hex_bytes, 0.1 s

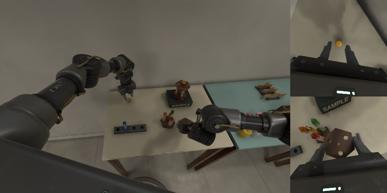R 227 644 312, 4 83 56, 100 0 -6, 82. L -118 699 560, 0 100 0, 81 0 58, 42. Base. Head 15 51. Camera 756, 0 78 63, 100 0 0

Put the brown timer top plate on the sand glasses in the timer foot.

8327737A687780774A4DB8008008008008008009E0800800800800800
